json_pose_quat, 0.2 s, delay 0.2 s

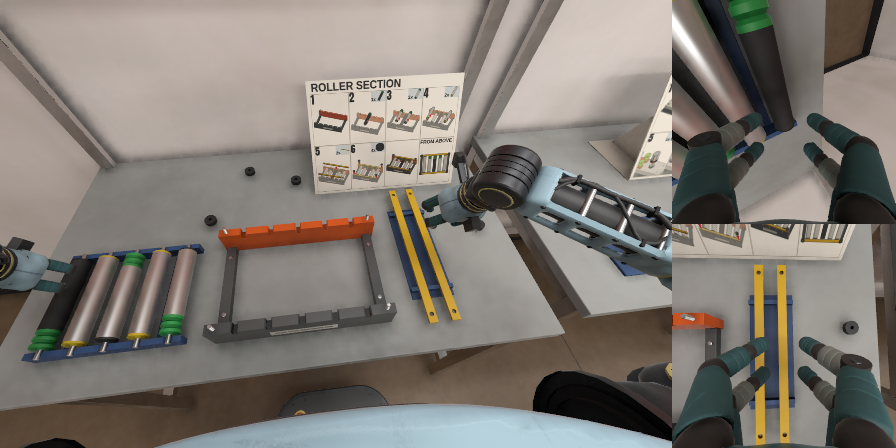R 454 -279 145, 40 -5 -91, 0 -100 5, 30, tips 19 -23 131, 19 23 131, -19 23 131, -19 -23 131. L 424 545 111, 35 30 -89, 21 90 39, 46, tips 19 31 131, 19 -31 131, -19 -31 131, -19 31 131. Base. Camera 125 -7 613, 58 -7 -81, -11 -99 0
{"right": {"position": [0.454, -0.279, 0.145], "rotation": [0.024, 0.978, 0.003, 0.206], "gripper": 0.030, "thumb": [0.019, -0.023, 0.131], "index": [0.019, 0.023, 0.131], "middle": [-0.019, 0.023, 0.131], "ring": [-0.019, -0.023, 0.131]}, "left": {"position": [0.424, 0.545, 0.111], "rotation": [0.155, 0.136, 0.962, 0.180], "gripper": 0.046, "thumb": [0.019, 0.031, 0.131], "index": [0.019, -0.031, 0.131], "middle": [-0.019, -0.031, 0.131], "ring": [-0.019, 0.031, 0.131]}, "base": [0.000, 0.000, 0.000]}

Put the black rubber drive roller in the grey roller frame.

{"right": {"thumb": [0.019, -0.024, 0.130]}, "left": {"position": [0.397, 0.566, 0.103], "rotation": [0.157, -0.010, 0.974, 0.162], "thumb": [0.019, 0.032, 0.131]}}
